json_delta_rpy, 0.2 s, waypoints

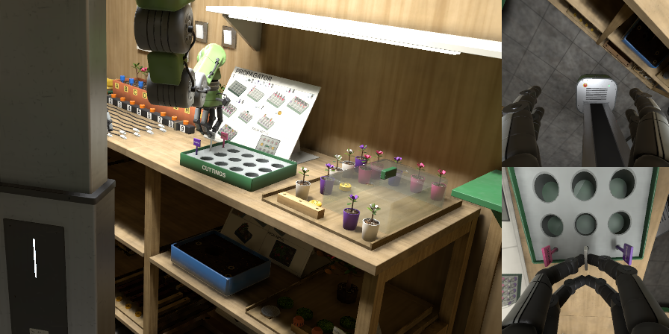R 628 -191 935, 0 0 -100, -85 53 0, 0, tips 18 -5 146, 18 9 146, -18 4 146, -18 -6 145. L 366 132 987, 0 0 -100, 0 -100 0, 126, tips 18 74 147, 18 -74 147, -18 -74 147, -18 74 147. Base. Camera -1182 -587 1473, 94 12 -33, 16 -98 8

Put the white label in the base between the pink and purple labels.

{"right": {"position": {"x": 0.1, "y": 0.4, "z": -5.9}, "rotation": {"roll": 0.0, "pitch": -0.1, "yaw": 0.0}, "thumb": {"thumb_x": 0.1, "thumb_y": 16.3, "thumb_z": -8.7}, "index": {"index_x": 0.0, "index_y": -24.1, "index_z": -12.7}, "middle": {"middle_x": 0.0, "middle_y": -21.4, "middle_z": -12.5}, "ring": {"ring_x": 0.0, "ring_y": 21.7, "ring_z": -12.5}}, "left": {"position": {"x": 0.2, "y": 0.1, "z": -0.1}}, "base": {"forward": 0.0, "left": 0.1, "turn_left": 0.0}}
